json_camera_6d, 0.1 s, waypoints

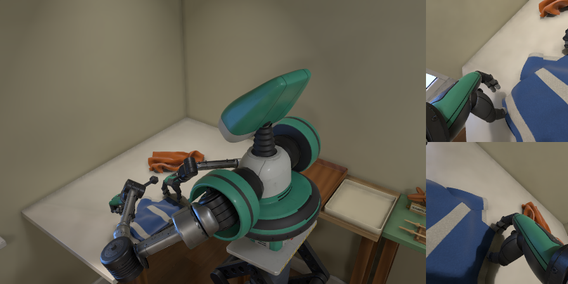R -178 242 1655, 1 86 51, -77 -32 55, 51, tips 14 13 124, 24 78 125, 6 78 125, -10 40 66, -21 39 60. L -339 287 1476, 0 86 52, 73 35 -59, 47, tips 15 -16 125, 23 -78 125, 6 -78 125, -10 -40 66, -22 -39 59. Base. Camera 1072, 0 -86 -51
{"right": {"position": [-0.178, 0.242, 1.655], "rotation": [-0.636, 0.398, -0.661, -0.772, -0.316, 0.552], "gripper": 0.051, "thumb": [0.014, 0.013, 0.124], "index": [0.024, 0.078, 0.125], "middle": [0.006, 0.078, 0.125], "ring": [-0.010, 0.040, 0.066], "little": [-0.021, 0.039, 0.060]}, "left": {"position": [-0.339, 0.287, 1.476], "rotation": [0.685, -0.378, 0.622, 0.728, 0.352, -0.588], "gripper": 0.047, "thumb": [0.015, -0.016, 0.125], "index": [0.023, -0.078, 0.125], "middle": [0.006, -0.078, 0.125], "ring": [-0.010, -0.040, 0.066], "little": [-0.022, -0.039, 0.059]}, "base": [0.000, 0.000, 0.000]}

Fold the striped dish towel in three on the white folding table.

{"right": {"position": [-0.177, 0.243, 1.657], "rotation": [-0.632, 0.401, -0.664, -0.775, -0.315, 0.547], "gripper": 0.042, "thumb": [0.015, 0.017, 0.124], "index": [0.024, 0.074, 0.125], "middle": [0.006, 0.074, 0.125], "ring": [-0.010, 0.040, 0.066], "little": [-0.021, 0.039, 0.060]}, "left": {"position": [-0.339, 0.287, 1.477], "rotation": [0.685, -0.378, 0.622, 0.728, 0.351, -0.589], "gripper": 0.047, "thumb": [0.015, -0.015, 0.124], "index": [0.023, -0.078, 0.125], "middle": [0.006, -0.078, 0.125], "ring": [-0.010, -0.040, 0.066], "little": [-0.021, -0.040, 0.058]}, "base": [0.000, 0.000, 0.000]}
